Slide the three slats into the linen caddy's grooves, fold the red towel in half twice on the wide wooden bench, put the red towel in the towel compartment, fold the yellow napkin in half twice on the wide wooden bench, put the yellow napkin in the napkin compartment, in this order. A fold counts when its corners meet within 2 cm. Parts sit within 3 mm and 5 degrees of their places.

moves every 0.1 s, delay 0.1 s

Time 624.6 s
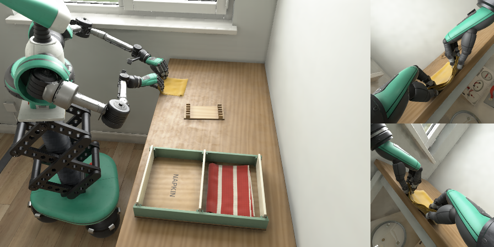C541 R466738597551582525574443536000t517539626i521554627m503552627r487547622l472549609e431699491 L470739623549582470430557543000t516462626i521447626m507447626r487453622l472451609e354684666

R501500500
hold
hold
hold
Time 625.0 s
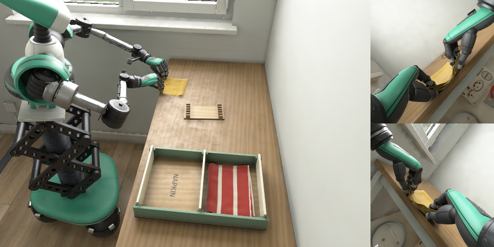C541 R466738597551582525574443536000t517539626i521554627m503552627r487547622l472549609e431699491 L470739623549582470430557543000t516462626i521447626m507447626r487453622l472451609e354684666

hold
hold
Le498505499
Le496510497
Le495513496
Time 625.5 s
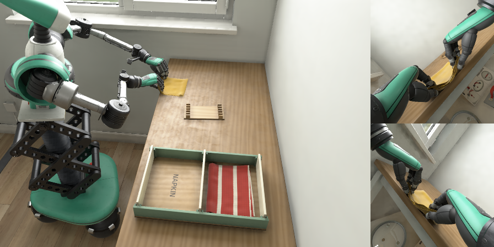C541 R466738597551582525574443536000t517539626i521554627m503552627r487547622l472549609e431699491 L470739623549582470430557543000t516462626i521447626m507447626r487452622l472451609e353686665

Le495514496
L500500499e495516495
Le494516494
Le494517493
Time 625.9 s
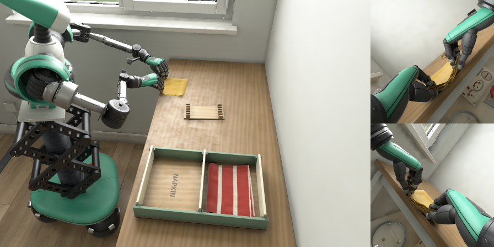C541 R466738597551582525574443536000t517539626i521554627m503552627r487547622l472549609e431699491 L470739623549582470430557543000t516462626i521447626m507447626r487452622l472451609e351693663

Le494519491
Le494521489
Le495523487
R500500500 Le495525485
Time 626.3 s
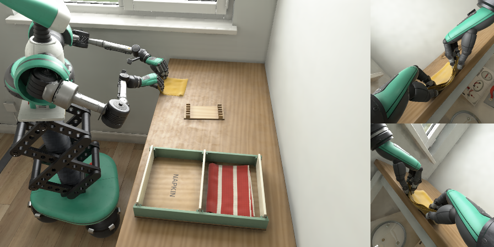C541 R466738597551582525574443536000t517539626i521554627m503552627r487547622l472549609e431699491 L470739623549582470430557542000t516462626i521447626m507447626r487452622l472451609e349702658

Le496527482
R500498500 L500499500e498522483
R501497499 L501498500
R502494499 L502495500
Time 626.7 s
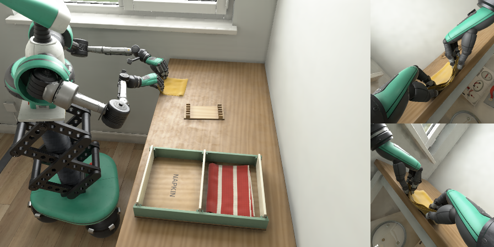C541 R467737597551582525574443536000t517539626i521554627m503552627r487547622l472549609e431699491 L470738623548582470430557543000t516462626i521447626m507447626r487452622l472451609e348710652

R503491499500500501500 L503490500
R505487499 L505486499501500501500
R506482499499500501500 L506482499
R508479499499500502500 L507478499501500502500
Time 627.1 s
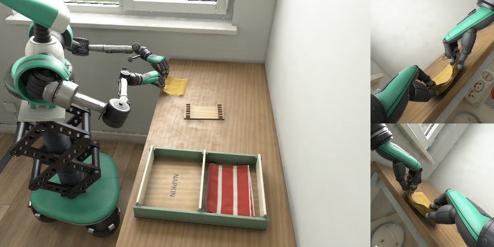C541 R469732597550583525575445536000t517539626i521554627m503552627r487547622l472549609e433697490 L472733623548583471429556543000t516462626i521447626m507447626r487452622l472451609e350707654

R509477499499500502500e507487499 L508476499501500502500
R510476499499500502500 L510476498
R511476499 L511476499501500501500
R512477499499500502500 L512476499501500502500
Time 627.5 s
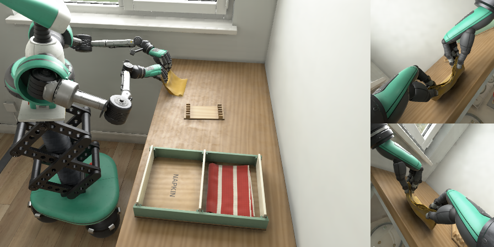C541 R474721596547585524577447537000t517539626i521554627m503552627r487547622l472549609e435692490 L477722623545585472427553544000t516462626i521447626m507447626r487452622l472451609e355703656

R513477498 L513477499501500502500
R514477498499500502500e505485498 L514478498501500502500
R516478498 L516479497501500501500
R501499500500500500500 L495505501500500499500
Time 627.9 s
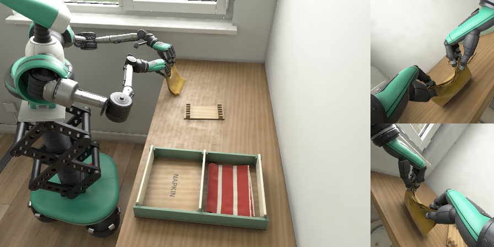C541 R476717596546586523577449537000t517539626i521554627m503552627r487547622l472549609e436689489 L482714622543586473426551545000t516462626i521447626m507447626r487452622l472451609e363700656

R501499500
R498500500
hold
hold
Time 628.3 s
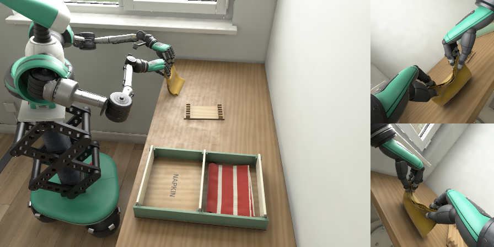C541 R475717596546586523577449537000t518539626i521554627m503552627r487547622l472549609e436689489 L479717623544586473427552544000t516462626i521447626m507447626r487452622l472451609e359701657

hold
hold
hold
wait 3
Le500495503
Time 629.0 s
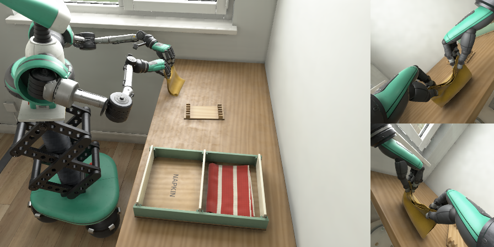C541 R476717596546586523577449537000t517539626i521554627m503552627r487547622l472549609e436689489 L479717623544586473427552544000t516462626i521447626m507447626r487452622l472451609e359701657

L500499499e500483510
Le500473515
Le500470515
Le501472513
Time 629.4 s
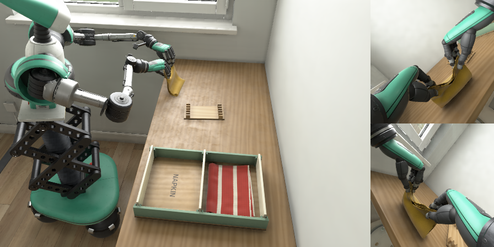C541 R476717596546586523577449537000t517539626i521554627m503552627r487547622l472549609e436689489 L479717622544586473427552544000t516462626i521447626m507447626r487452622l472451609e359691662

Le502474510
Le502476508
Le503477506
L499500500e503478504
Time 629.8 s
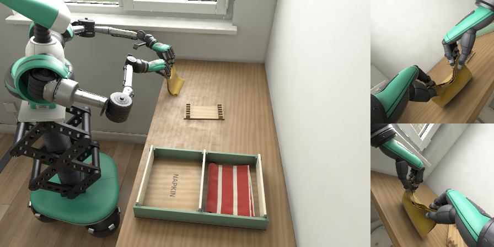C541 R476717596546586523577449537000t517539626i521554627m503552627r487547622l472549609e436689489 L479717622544586473427552544000t516462626i521447626m507447626r487452622l472451609e360681665

Le503479503
Le504481503
Le504483502
Le504483501
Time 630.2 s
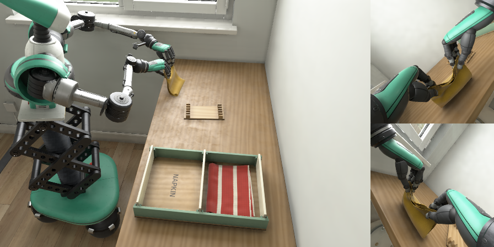C541 R476717596546586523577449537000t517539626i521554627m503552627r487547622l472549609e436689489 L479718622544586473427552544000t516462626i521447626m507447626r487452622l472451609e362673667

Le504483500
Le505485500
Le505485500
Le504486499
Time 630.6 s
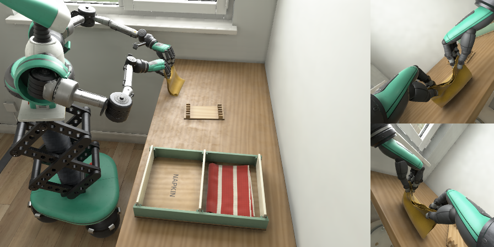C541 R476717596546586523577449537000t517539626i521554627m503552627r487547622l472549609e436689489 L479718622544586473427552544000t516462626i521447626m507447626r487452622l472451609e363666667

Le504486498
L500499500e505486498
Le505489498
R500500500
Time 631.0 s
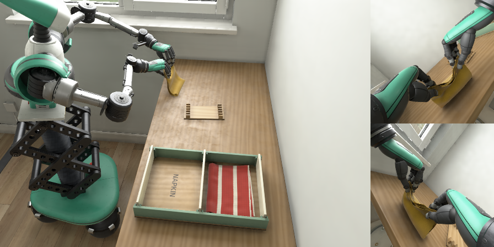C541 R476717596546586523577449537000t517539626i521554627m503552627r487547622l472549609e436689489 L479718623544586473427552544000t516462626i521447626m507447626r487452622l472451609e365660666

hold
hold
hold
R500498500 L500498500
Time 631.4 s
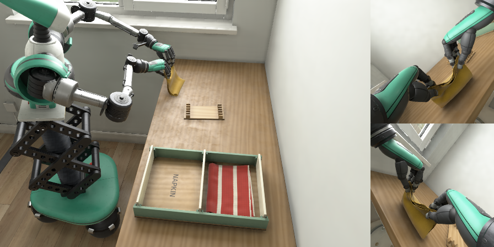C541 R476717596546586523577449537000t517539626i521554627m503552627r487547622l472549609e436689489 L479718623544586473427552544000t516462626i521447626m507447626r487452622l472451609e365660666

R501497500 L501497500
R502495499500500499500 L502496500500500499500
R504493499501500498500 L503493499499500499500
R506491498501500498500 L504490500499500498500
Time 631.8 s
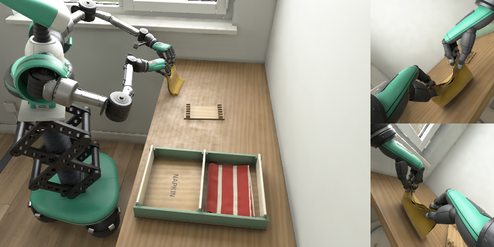C541 R477715596547585523577447537000t517539626i521554627m503552627r487547622l472549609e436688489 L480716623545585472427553544000t516462626i521447626m507447626r487452622l472451609e366660666

R507489498501500498500 L504488500499500498500
R507488499501500497500 L504488500499500498500
R506488499501500497500 L505488499499500497500
R506489498501500498500 L505488499498500497500
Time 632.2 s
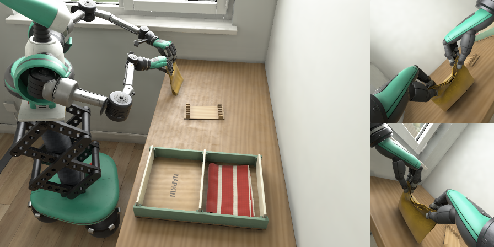C541 R480710595550583525575444536000t517539626i521554627m503552627r487547622l472549609e437687488 L482711622548583471429556543000t516462626i521447626m507447626r487452622l472451609e366659666

R505488498501500498500 L504488499498499498500
R505488498501499497500 L504487499499499498500
R505487498501499497500 L503487498499499497500
R504487497501499497500 L502488497499499497500
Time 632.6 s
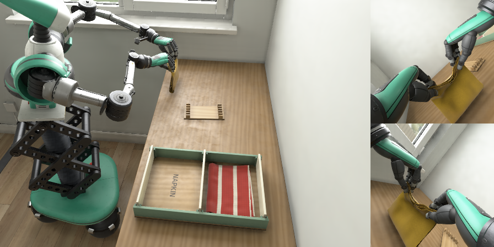C541 R483705595553581526572441536000t517539626i521554627m503552627r487547622l472549609e437685487 L484705622551580470431559541000t516462626i521447626m507447626r487452622l472451609e366659666

R503488497501498498500 L501488497499498498500
R503490496501497498500e503494490 L501489496499497498500
R502492494501497498500 L500492494499497499500
R502495493501496499500 L498495493499496499500
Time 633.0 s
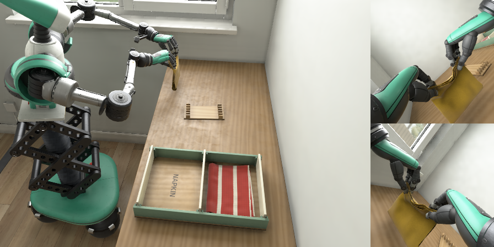C541 R484701593554578530569438538000t517539626i521554627m503552627r487547622l472549609e438683483 L485701620554579471431562537000t516462626i521447626m507447626r487452622l472451609e365659666

R501496493501496500500 L498495494499496499500
R501498493500496500500 L497498494500496500500
R500498494500496500500 L497498493500496500500
R501498493500496500500 L497498493500496499500
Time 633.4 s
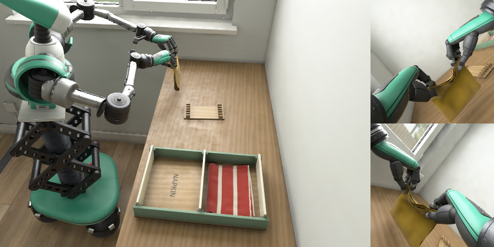C541 R484700590553578533566438541000t518539626i521554627m503552627r487547622l472549609e437682478 L484700617556578474429562533000t515462626i521447626m507447626r487452622l472451609e364658667

R502499493500496500500 L497499493500497500500
R501498493500496500500 L497499493500497500500
R501498493500496500500 L497498493500496500500
R501498493500496500500 L497499493500496500500
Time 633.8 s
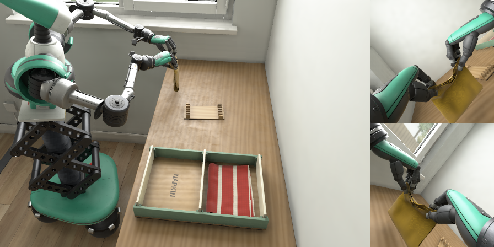C541 R485699587550578537563438546000t518539626i521554627m503552627r487547622l472549609e437682473 L483699614558578477427563528000t515462626i521447626m507447626r487452622l472451609e363658667

R501498493500497500500 L497498492500496500500
R501498493500496500500 L497498492500496501500
R501498492500496500500 L496498492501496501500t506454474
R501498493500496501500 L496499492501496500500
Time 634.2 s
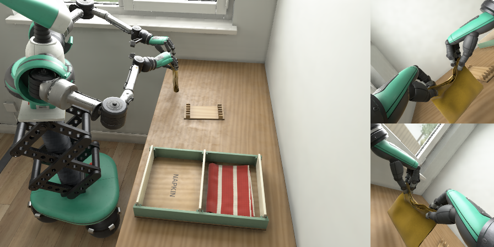C541 R485699584548578539561438549000t518539626i521554627m503552627r487547622l472549609e436680468 L482699611559579481425562525000t515462626i521447626m507447626r487452622l472451609e363656666

R501499493500496501500 L496499493500497500500
R501499494500497500500 L498499494500497501500
R501499495500498500500 L499499495
R501499497 L499499496500498500500
